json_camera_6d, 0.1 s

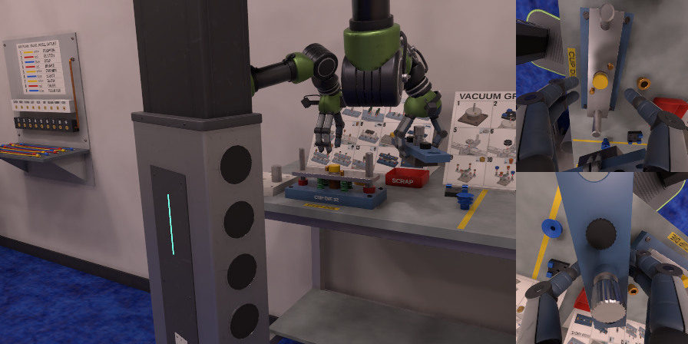R 407 -54 1206, 0 97 24, -100 1 -3, 49, tips 0 -30 145, 12 35 147, -12 35 147. L 202 -76 1311, 4 97 23, 55 -21 81, 63, tips 0 41 145, 12 -40 146, -12 -40 146. Base. Camera 387, -5 -97 -23
{"right": {"position": [0.407, -0.054, 1.206], "rotation": [0.035, 0.235, -0.971, -0.999, 0.006, -0.035], "gripper": 0.049, "thumb": [0.000, -0.030, 0.145], "index": [0.012, 0.035, 0.147], "middle": [-0.012, 0.035, 0.147]}, "left": {"position": [0.202, -0.076, 1.311], "rotation": [-0.837, -0.090, 0.541, 0.546, -0.212, 0.810], "gripper": 0.063, "thumb": [0.000, 0.041, 0.145], "index": [0.012, -0.040, 0.146], "middle": [-0.012, -0.040, 0.146]}, "base": [0.000, 0.000, 0.000]}

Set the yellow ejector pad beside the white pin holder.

{"right": {"position": [0.413, -0.006, 1.213], "rotation": [0.035, 0.235, -0.971, -0.999, 0.005, -0.035], "gripper": 0.033, "thumb": [0.000, 0.010, 0.125], "index": [0.012, -0.001, 0.135], "middle": [-0.012, -0.001, 0.135]}, "left": {"position": [0.211, -0.063, 1.308], "rotation": [-0.836, -0.083, 0.543, 0.547, -0.211, 0.810], "gripper": 0.066, "thumb": [0.000, 0.042, 0.145], "index": [0.012, -0.040, 0.146], "middle": [-0.012, -0.041, 0.146]}, "base": [0.000, 0.000, 0.000]}
